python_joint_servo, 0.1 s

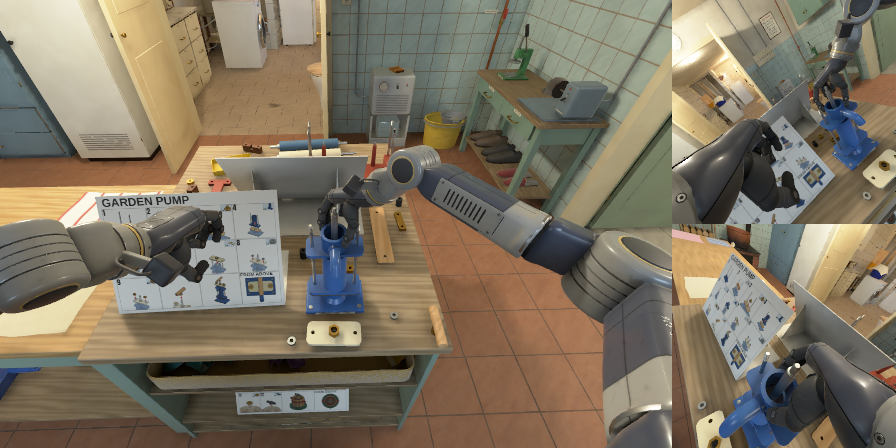R joints 23 79 -81 67 91 -56 6, 597 5 241, -19 24 -95, 78 62 0, 50, tips 15 11 124, 24 76 125, 7 75 125, -10 40 59, -21 40 54. L joints 82 103 -90 127 64 -36 53, 457 204 328, 26 -17 -95, -93 23 -29, 20, tips 17 -23 106, 17 -72 108, 6 -43 74, -10 -40 66, -21 -39 60. Torso joints 668. Base. Head 0 43. Camera 119 1 715, 73 0 -68, 0 -100 0
right.servo_j([0.401, 1.385, -1.413, 1.163, 1.582, -0.969, 0.105])
right.gripper.move(0.050)
right.move_thumb(0.015, 0.011, 0.124)
right.move_index(0.024, 0.076, 0.125)
right.move_middle(0.007, 0.075, 0.125)
right.move_ring(-0.010, 0.040, 0.059)
right.move_little(-0.021, 0.040, 0.054)
left.servo_j([1.429, 1.804, -1.574, 2.225, 1.120, -0.620, 0.929])
left.gripper.move(0.020)
left.move_thumb(0.017, -0.023, 0.106)
left.move_index(0.017, -0.072, 0.108)
left.move_middle(0.006, -0.043, 0.074)
left.move_ring(-0.010, -0.040, 0.066)
left.move_little(-0.021, -0.039, 0.060)
torso.move(0.668)
base.move(0.000, 0.000, 0.000)
head.move(0.001, 0.750)

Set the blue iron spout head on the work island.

right.servo_j([0.394, 1.457, -1.387, 1.163, 1.625, -1.017, 0.128])
right.gripper.move(0.035)
right.move_thumb(0.020, 0.060, 0.108)
right.move_index(0.021, 0.048, 0.118)
right.move_middle(0.006, 0.050, 0.116)
right.move_ring(-0.010, 0.040, 0.058)
right.move_little(-0.021, 0.040, 0.052)
left.servo_j([1.431, 1.802, -1.576, 2.228, 1.115, -0.620, 0.931])
left.move_thumb(0.017, -0.022, 0.106)
left.move_index(0.017, -0.071, 0.108)
torso.move(0.669)
